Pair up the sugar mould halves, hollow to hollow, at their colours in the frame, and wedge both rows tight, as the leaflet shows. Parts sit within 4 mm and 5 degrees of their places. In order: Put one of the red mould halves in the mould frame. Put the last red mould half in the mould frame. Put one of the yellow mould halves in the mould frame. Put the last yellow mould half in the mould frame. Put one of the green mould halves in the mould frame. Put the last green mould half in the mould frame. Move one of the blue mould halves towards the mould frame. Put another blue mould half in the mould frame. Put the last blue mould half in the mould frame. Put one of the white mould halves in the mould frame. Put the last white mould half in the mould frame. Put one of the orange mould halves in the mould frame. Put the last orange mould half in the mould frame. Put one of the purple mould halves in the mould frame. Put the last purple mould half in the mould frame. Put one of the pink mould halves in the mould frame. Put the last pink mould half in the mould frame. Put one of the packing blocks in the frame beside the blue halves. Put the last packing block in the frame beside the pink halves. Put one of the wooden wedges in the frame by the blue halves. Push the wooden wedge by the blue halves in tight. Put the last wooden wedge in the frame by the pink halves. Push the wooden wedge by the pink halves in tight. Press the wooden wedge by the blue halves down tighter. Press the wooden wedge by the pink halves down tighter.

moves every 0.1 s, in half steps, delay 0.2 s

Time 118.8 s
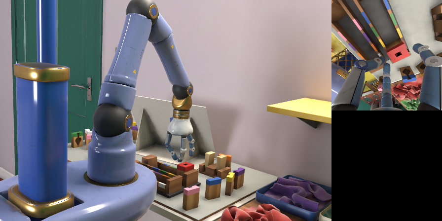C512 R519612586501600500598499478048t500488646i563536647m490506647e482488548

R569504488500464500500
R571504488500464500500
R567500490500464500500
R565498490500462500500
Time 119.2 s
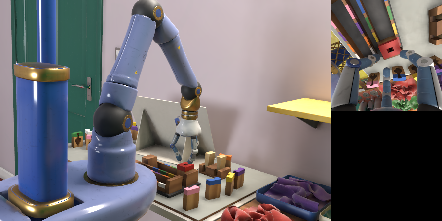C512 R530612584500600500600500499046t500471647i530518647m475515647e489490549

R567500488500462498500
R567502488500464498500
R567502488500464500500
R569504486500464500500
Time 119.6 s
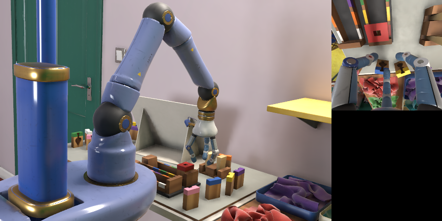C512 R546611582500600500595500530046t500469647i527516647m473516647e497493548

R565510486500464500500
R559514489500464498500
R548518493500468498500
R536518494500474498500
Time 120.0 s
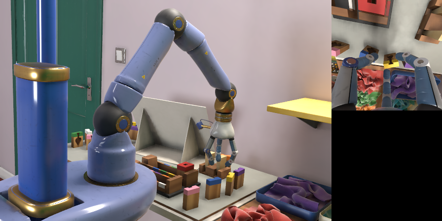C512 R560612579500600500584500555047t500469647i527516647m473516647e507497548

R520514495500486498500
hold
R500504500500500500500
hold
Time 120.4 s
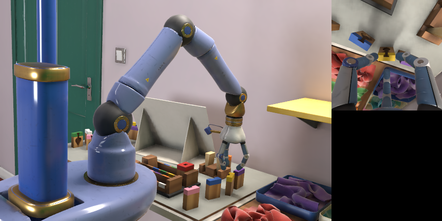C512 R565615578500600500576500564047t500469647i527516647m473516647e511500548

hold
R500516500
R498528500
R498534498
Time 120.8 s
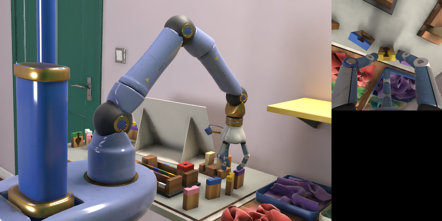C512 R565615579500600500577500564047t500469647i527516647m473516647e511500548

R498532498
R498528500
R500524500
R500520500
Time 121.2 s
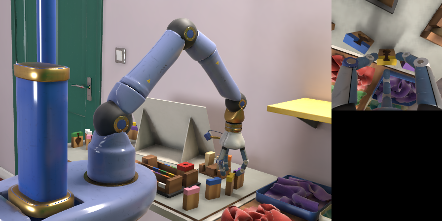C512 R565621578500600500577500564047t500469647i527516647m473516647e514503549

R500516500
R500510500
hold
hold
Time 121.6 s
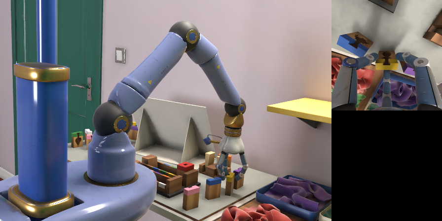C512 R565624578500600500577500564047t500469647i527516647m473516647e515504550

Rt500507500i495497500m504497500
Rm503498501
Rt500506500i495497500m503498501
Rt500503500i496497500m504498501
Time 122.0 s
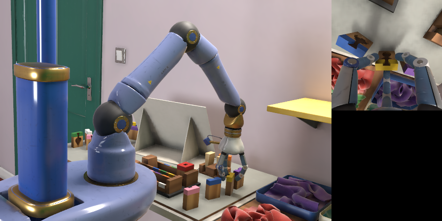C512 R565624578500600500577500564037t500475647i523514647m476514648e515504550

hold
Rm504498501
Rm504498501
hold
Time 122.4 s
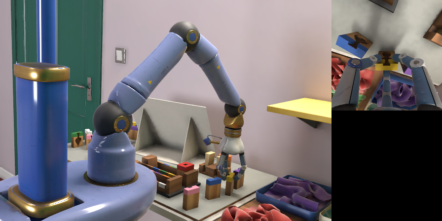C512 R565624578500600500577500564031t500477647i520511647m479512649e515504550

Rm504498501
hold
Rm504497500
Ri499501499m505496499
R500502500i498501499
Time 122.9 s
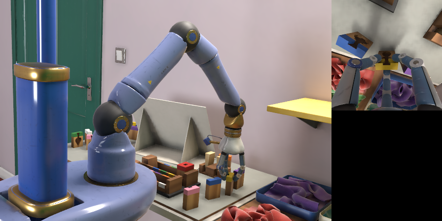C512 R565624578500600500577500564030t500477647i520511647m481511651e515504550

R500492500
R498480500i497502499
R496464500t500501500i496503499
R496450500500502500500
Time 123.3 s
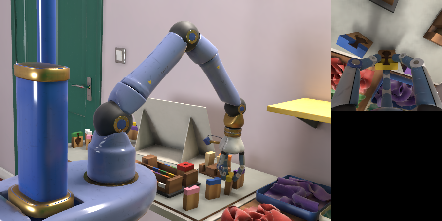C512 R565622578500600500577500564029t500477647i520511646m481510651e514503549

R500432498
R496420498
R473422509500506500500
R447436525500512500500
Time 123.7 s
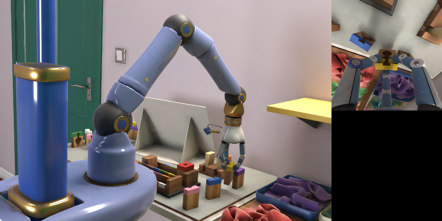C512 R565610578501600500577499564029t500477647i518513646m481510651e507496545

R422464540500518502500
R407490547500522502500
R401502547500522502500
R401502545500522502500
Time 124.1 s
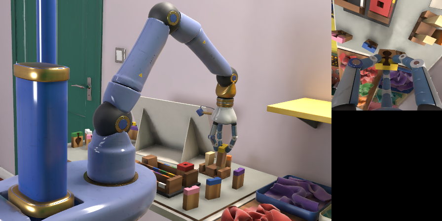C512 R549598585501600500585499553029t500477647i518513646m481510651e495490544

R404500541500522502500
R406502539502522502500
R412508541502520502500
R422520540500520502500
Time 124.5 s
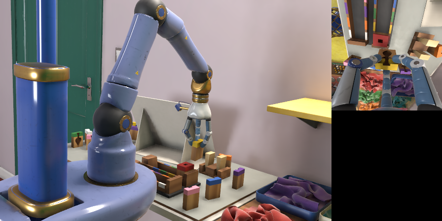C512 R528598594501600501592499539029t500477647i518513646m481510651e485487543

R446540529500514502500
R469554518502508502500
R485554509
R494546504
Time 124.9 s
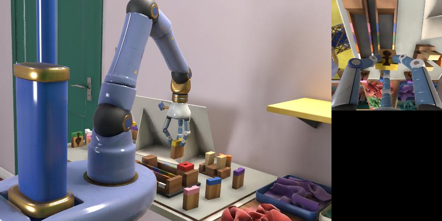C512 R516603600500600501596500529029t500477647i518513646m481510651e483488548

R498528502
R500512500500500500500
hold
hold
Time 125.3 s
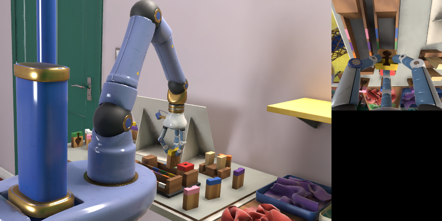C512 R515610601499600501596500528029t500477647i518513646m481510651e485490552

R498506504496496496500
R496510508490492493500
R491514512488490493500
R493516512488490493500
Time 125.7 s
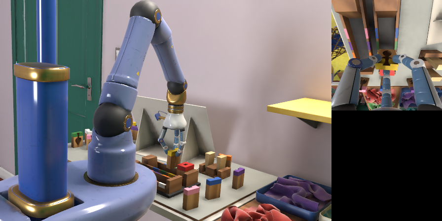C512 R514611602502600497595499532029t500477647i518513646m481510651e484491554

R496514506
R498514504
R498510500
hold
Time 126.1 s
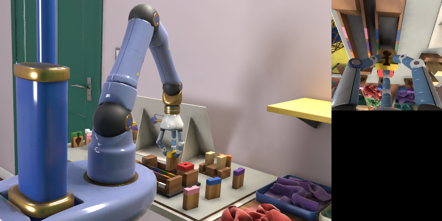C512 R513614603505600493594498535029t500477647i518513646m481510651e483493558

hold
hold
R500504500498500502500
R500506500496500502500
hold
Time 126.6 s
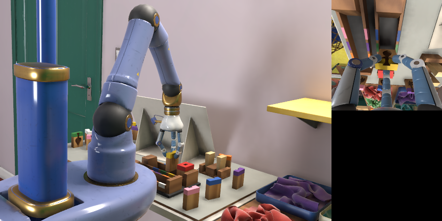C512 R513614603505600493594498535029t500477647i518513646m481510651e483493558

hold
hold
R498502496
R498504496
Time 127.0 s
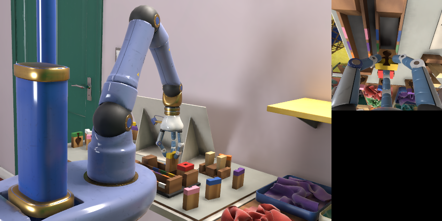C512 R513614603504599491594499535029t500477647i518513646m481510651e484493559

R498508498
R500514500
R500518500
R500520500
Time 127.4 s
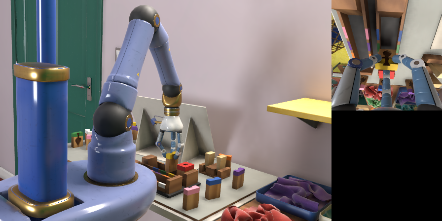C512 R513615603504599491594499535029t500477647i518513646m481510651e484493559

R500522500
R500524498
R500520498
R500514500
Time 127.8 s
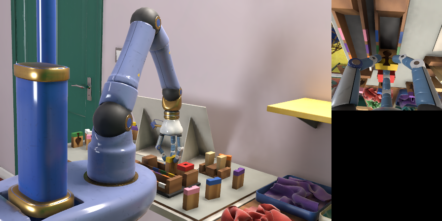C512 R513619603504599491594499535029t500477647i518513646m481510651e485495562

R500510500
R500510500
hold
R500506500
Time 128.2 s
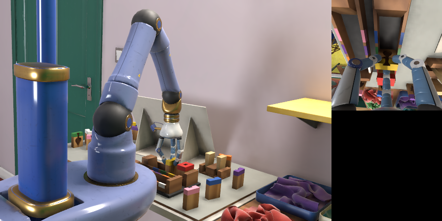C512 R513621603504599491594499535029t500477647i518513646m481510651e485496563

hold
hold
Rt500493500i504502500m496503500
Rt500495499i504502499m496502500
Rt500496498
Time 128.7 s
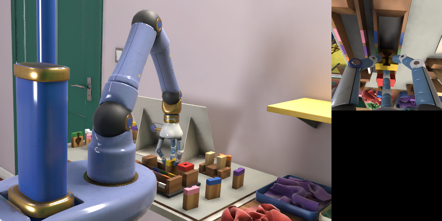C512 R513621603504599491594499535029t500477647i518513646m480511651e485496563

Rt500496499i505502500m496502499
Rt500497501i505501501m497502499
Rm497503499
Rt500500501m497503499
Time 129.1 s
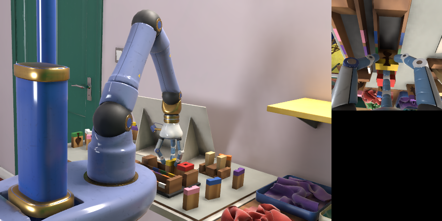C512 R513622603504599491594499535041t500470646i523515645m476513651e485496563

Rm497502499
Ri500500501m496502499
Rm498501499
hold
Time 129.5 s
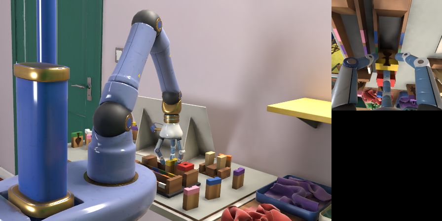C512 R513622603504599491594499535046t500470647i526516646m473516650e485496563

Rm501499499
R500502500m501499499
R502494500m502499499
R502484500m502499499
R500476498
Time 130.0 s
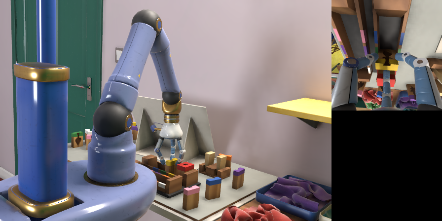C512 R513621603504599491594499535046t500470647i526516647m473516648e485496562

R498470500500502500500m501500499
R498462502502512500500m500500499
R500456506504522498500
R502462508504528498500
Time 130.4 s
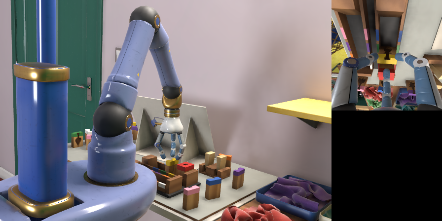C512 R513612603504600492596498529045t500470647i526516647m474515647e483493558

R501470510504532500500
R503478512504534500500
R503482512504534500500
R503482512504534500500
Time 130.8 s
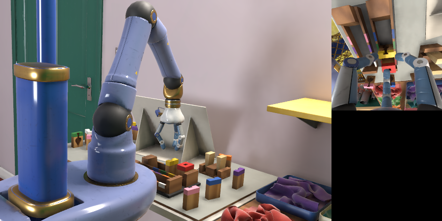C512 R513606605503600494600497509045t500470647i526516647m474515646e481490554

R503482512506534500500
R503482512506534500500
R503482510504536502500
R503480512504534502500
